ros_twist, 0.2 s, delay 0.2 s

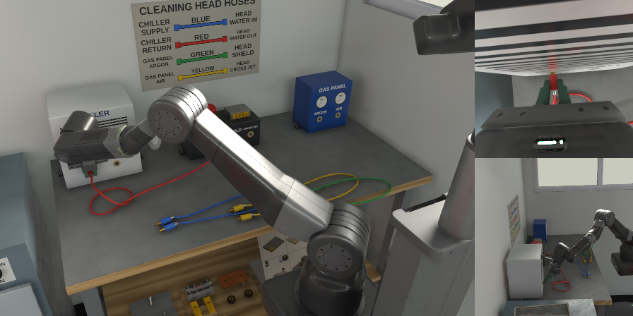R 703 443 62, 43 -1 -90, -2 -100 0, 14. Base. Camera -443 474 802, 76 -35 -54, -42 -91 0

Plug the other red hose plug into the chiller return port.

twist: {linear: {x: 0.011, y: 0.004, z: -0.002}, angular: {x: 0.00, y: 0.00, z: 0.00}}
gripper: {position: 0.000}
cmd_vel: {linear: {x: 0.000, y: 0.000}, angular: {z: 0.00}}
